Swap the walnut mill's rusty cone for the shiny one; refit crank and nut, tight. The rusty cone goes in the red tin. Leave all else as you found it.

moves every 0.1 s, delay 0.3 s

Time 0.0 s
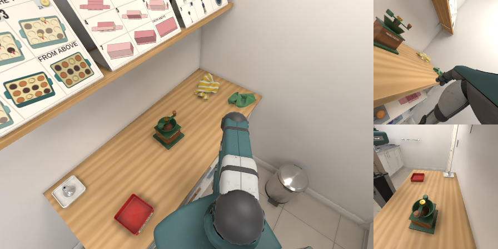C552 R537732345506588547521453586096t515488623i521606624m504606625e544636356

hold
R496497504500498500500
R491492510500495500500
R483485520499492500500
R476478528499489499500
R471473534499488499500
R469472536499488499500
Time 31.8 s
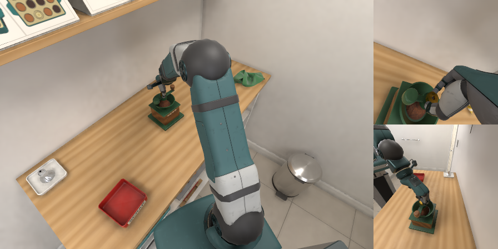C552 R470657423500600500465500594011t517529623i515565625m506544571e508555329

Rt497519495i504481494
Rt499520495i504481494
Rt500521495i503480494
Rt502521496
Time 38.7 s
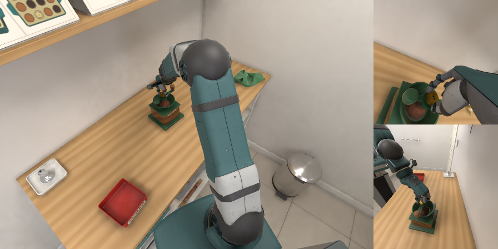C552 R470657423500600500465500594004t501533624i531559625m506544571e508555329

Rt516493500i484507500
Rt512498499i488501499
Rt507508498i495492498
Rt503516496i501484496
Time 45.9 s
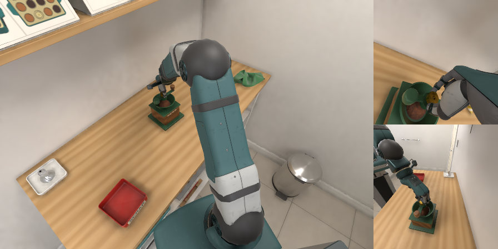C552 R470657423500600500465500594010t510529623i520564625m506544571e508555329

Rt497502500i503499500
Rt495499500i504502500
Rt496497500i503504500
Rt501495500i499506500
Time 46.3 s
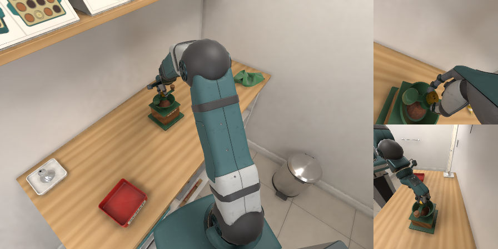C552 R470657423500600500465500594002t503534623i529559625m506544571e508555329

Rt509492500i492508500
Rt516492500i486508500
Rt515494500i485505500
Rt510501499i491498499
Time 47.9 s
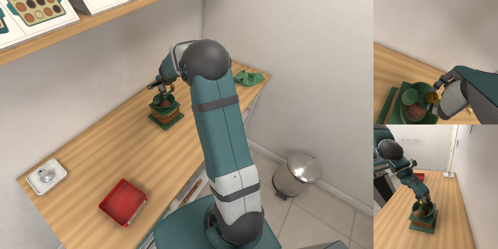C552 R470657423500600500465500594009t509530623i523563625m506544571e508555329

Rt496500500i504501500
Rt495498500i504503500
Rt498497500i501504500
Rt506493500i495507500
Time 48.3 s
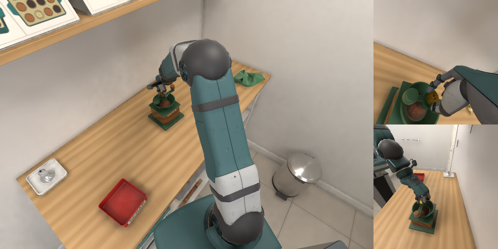C552 R470657423500600500465500594003t502534623i530558625m506544571e508555329

Rt513492500i487508500
Rt516493500i484506500
Rt512498499i488501499
Rt506507498i495492498
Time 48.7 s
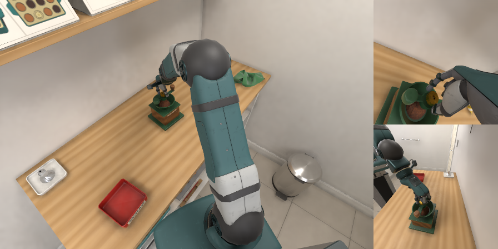C552 R470657423500600500465500594009t500530624i531563625m506544571e508555329

Rt503516496i501484496
Rt502519495i503481495
Rt498516496i503482495
Rt497516496i503482495
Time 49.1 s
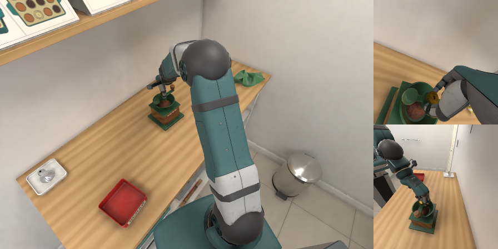C552 R470657423500600500465500594014t516526623i515567624m506544571e508555329

Rt497517495i504482494
Rt497518495i504481494
Rt498520495i503481494
Ri502481494
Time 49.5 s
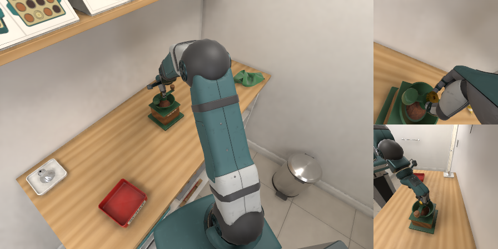C552 R470657423500600500465500594011t515529623i516565625m506544571e508555329

Rt502521496i501481494
Rt503521496i499481494
Rt505520496i497482494
Rt496501500i503499500
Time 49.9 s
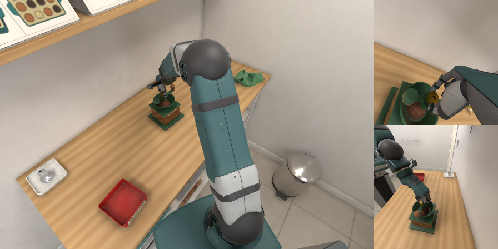C552 R470657423500600500465500594008t507530623i523563625m506544571e508555329

Rt495498500i504503500
Rt497497500i503505500
Rt503494500i498507500
Rt510492500i490508500
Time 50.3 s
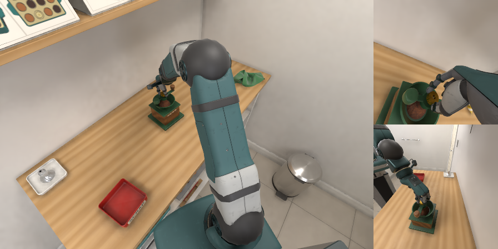C552 R470657423500600500465500594001t501534623i530558625m506544571e508555329

Rt516492500i485507500
Rt514496500i486503500
Rt509503499i493496499
Rt504513497i499487497
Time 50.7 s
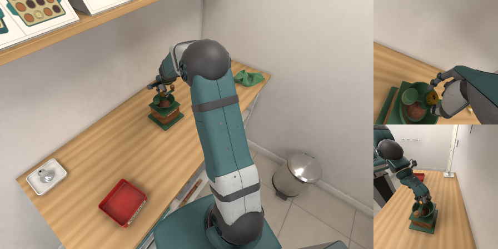C552 R470657423500600500465500594012t503528623i528566625m506544571e508555329

Rt502519496i502481496
Rt497517495i502482495
Ri503482495
Rt497517495
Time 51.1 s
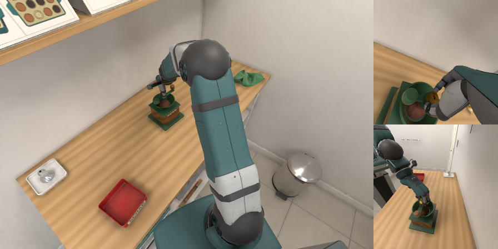C552 R470657423500600500465500594013t517528623i516566624m506544571e508555329

Rt497518495i504481494
Rt498519495i504481494
Rt498520495i503481494
Rt500521495i501481493
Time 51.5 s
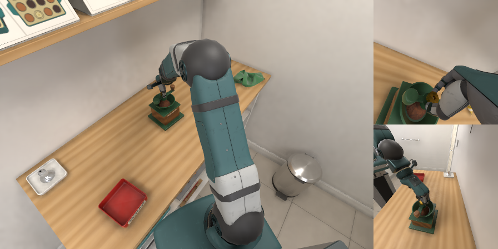C552 R470657423500600500465500594011t514529623i517565625m506544571e508555329

Rt502521496i499481494
Ri498481494
Rt496503500i503498500
Rt495499500i504502500
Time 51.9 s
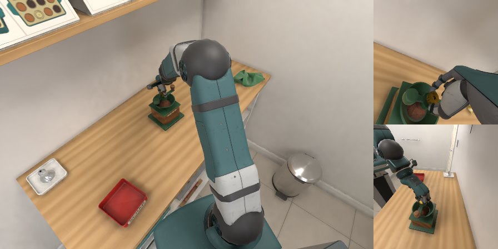C552 R470657423500600500465500594007t506531623i525562625m506544571e508555329

Rt496498500i504504500
Rt500496500i500505500
Rt507493500i493507500
Rt514491500i486508500
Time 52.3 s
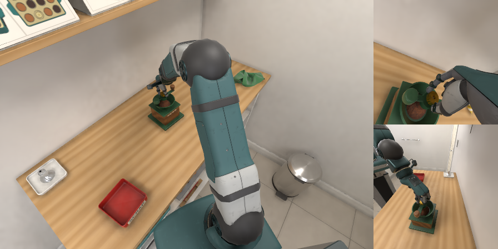C552 R470657423500600500465500594004t500533623i531559625m506544571e508555329

Rt516493500i485506500
Rt511500499i490500499
Rt506510498i497490498
Rt502517496i501482496
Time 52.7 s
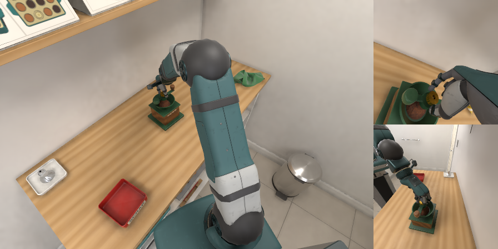C552 R470657423500600500465500594014t506527624i525567625m506544571e508555329

Rt501518495i502481495
Rt497516495i503482495
Rt497517495
Rt497518495i504482494
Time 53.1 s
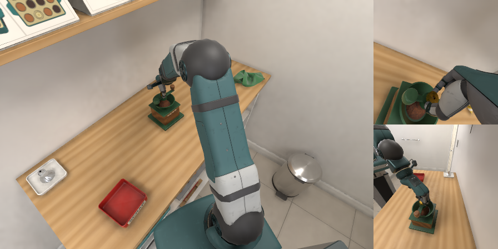C552 R470657423500600500465500594011t517528623i516565625m506544571e508555329

Rt498519495i504481494
Rt498520495
Rt499521495i502481494
Rt501521496i500481494
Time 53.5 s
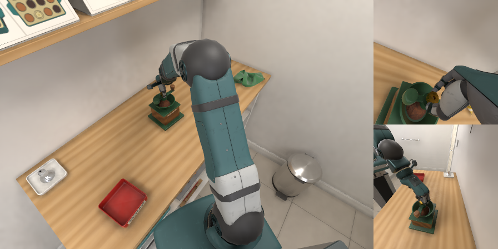C552 R470657423500600500465500594011t513529623i519565625m506544571e508555329

Rt503521496i498481494
Ri496482494
Rt496501500i504500500
Rt495498500i505503500
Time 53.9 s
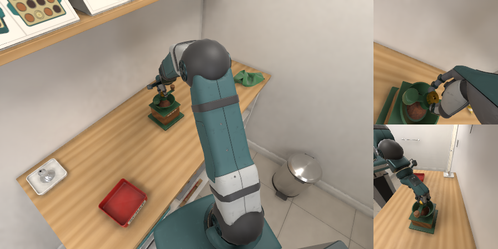C552 R470657423500600500465500594005t504533623i527560625m506544571e508555329

Rt498496500i503505500
Rt504493500i497507500
Rt512491500i489508500
Rt516493500i484507500
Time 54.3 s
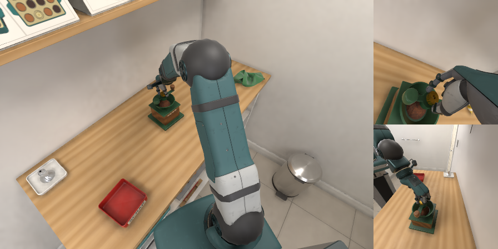C552 R470657423500600500465500594004t499533623i532560625m506544571e508555329

Rt513497500i487502500
Rt508505499i494494499
Rt503515497i499485497
Rt501519495i502481495
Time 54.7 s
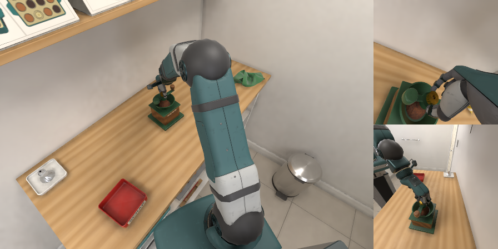C552 R470657423500600500465500594017t513524624i519569625m506544571e508555329

Rt497517495i503482495
hold
Rt497517495i504482494
Rt497518495i504481494
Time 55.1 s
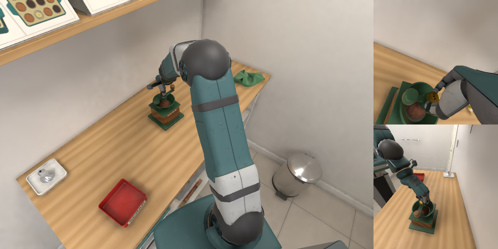C552 R470657423500600500465500594011t517528623i515565625m506544571e508555329

Rt498519495i504481494
Rt498520495i502481494
Rt500521496i500481494
Rt502521496i498481494
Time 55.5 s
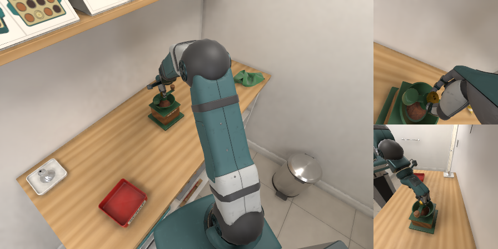C552 R470657423500600500465500594010t511529623i521564625m506544571e508555329

hold
Rt497502500i504499500
Rt495499500i505501500
Rt496498500i505502500
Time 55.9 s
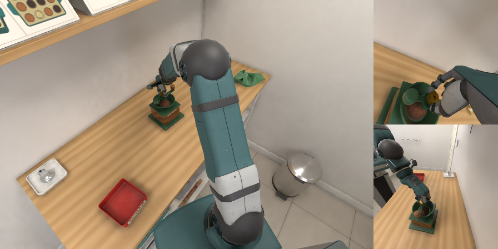C552 R470657423500600500465500594004t503533624i527560625m506544571e508555329

Rt501496500i500505500
Rt509492500i492508500
Rt515492500i485508500
Rt515494500i485505500
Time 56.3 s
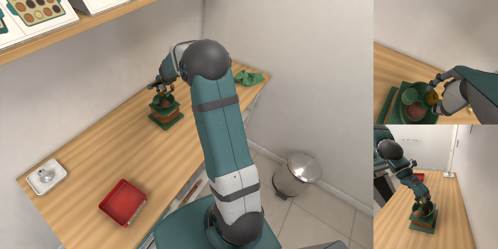C552 R470657423500600500465500594005t499532624i532560625m506544571e508555329

Rt510502499i491498499
Rt504511497i497488497
Rt502518495i502481495
Rt497517495i503481495
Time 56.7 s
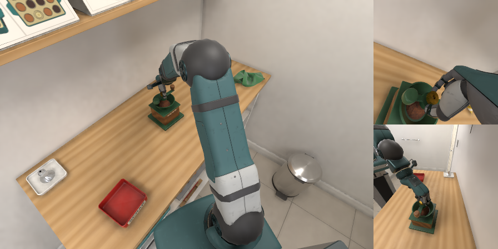C552 R470657423500600500465500594018t513524624i519569625m506544571e508555329

hold
Rt497517495i503482494
Rt498518495i504482494
Rt498519495
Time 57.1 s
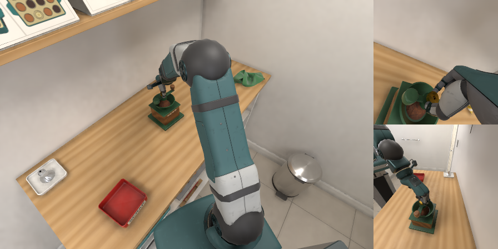C552 R470657423500600500465500594011t516528623i516565625m506544571e508555329

Rt499520495i504481494
Rt499521496i502480494
Rt501521496i501480494
Rt503521496i498481494
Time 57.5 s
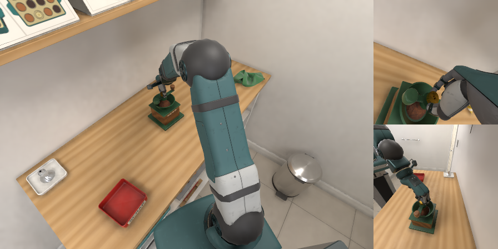C552 R470657423500600500465500594010t511529623i520564625m506544571e508555329

Rt496503500i503498500
Rt496500500i504501500
Rt496498500i504503500
Rt499497500i501504500
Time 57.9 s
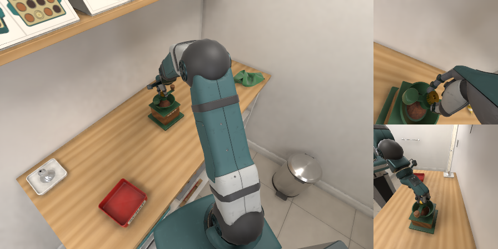C552 R470657423500600500465500594002t502534623i529558625m506544571e508555329

Rt506493500i495507500
Rt513491500i487508500
Rt516493500i484507500
Rt512498499i488501499
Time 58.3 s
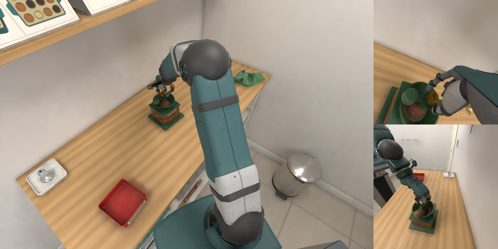C552 R470657423500600500465500594007t499531624i532562625m506544571e508555329

Rt506507498i495492498
Rt503516496i501484496
Rt502519495i503481495
Rt497516496i503482495
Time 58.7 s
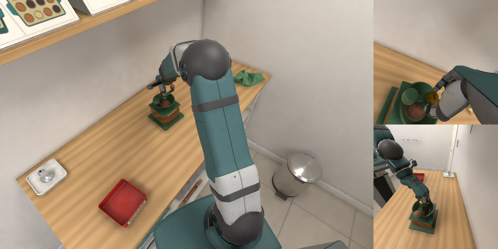C552 R470657423500600500465500594016t516525623i515568625m506544571e508555329

Rt497516496i503482495
Rt497517495i504482494
Rt497518495i504481494
Rt498519495i504481494
